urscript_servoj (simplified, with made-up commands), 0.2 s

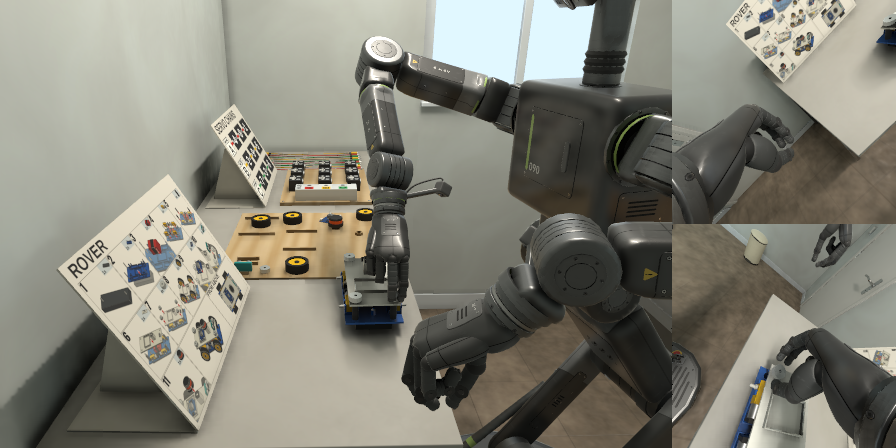R joints 111 20 -129 113 78 -19 26, 371 30 90, 0 0 -100, 26 96 0, 31, tips 15 24 124, 24 69 126, 6 70 125, -10 40 66, -21 39 59. L joints 115 85 -119 111 90 -48 0, 429 383 151, 0 0 -100, -91 42 0, 5, tips 15 -37 124, 24 -56 125, 6 -57 125, -10 -40 66, -22 -39 60. Torso joints 336. Base. Camera 641 809 551, -18 -91 -38, -98 20 0
right: servoj([1.9314, 0.3447, -2.2492, 1.9727, 1.3601, -0.3239, 0.4524])
right: rq_move(174)
right: set_thumb([0.015, 0.024, 0.124])
right: set_index([0.024, 0.069, 0.126])
right: set_middle([0.006, 0.070, 0.125])
right: set_ring([-0.010, 0.040, 0.066])
right: set_little([-0.021, 0.039, 0.059])
left: servoj([2.0089, 1.4883, -2.0816, 1.9344, 1.5714, -0.8321, 0.0018])
left: rq_move(241)
left: set_thumb([0.015, -0.037, 0.124])
left: set_index([0.024, -0.056, 0.125])
left: set_middle([0.006, -0.057, 0.125])
left: set_ring([-0.010, -0.040, 0.066])
left: set_little([-0.022, -0.039, 0.060])
set_torso([0.336])
set_base([0.000, 0.000, 0.0000])

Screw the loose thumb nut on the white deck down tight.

right: servoj([1.8532, 0.3844, -2.1673, 1.9021, 1.7529, -0.3888, -0.1226])
right: set_ring([-0.010, 0.041, 0.065])
right: set_little([-0.021, 0.039, 0.060])
left: servoj([2.0059, 1.4858, -2.0841, 1.9349, 1.5676, -0.8274, 0.0057])
left: set_thumb([0.015, -0.036, 0.124])
left: set_little([-0.021, -0.039, 0.060])
set_torso([0.338])
set_base([0.000, 0.000, 0.0001])
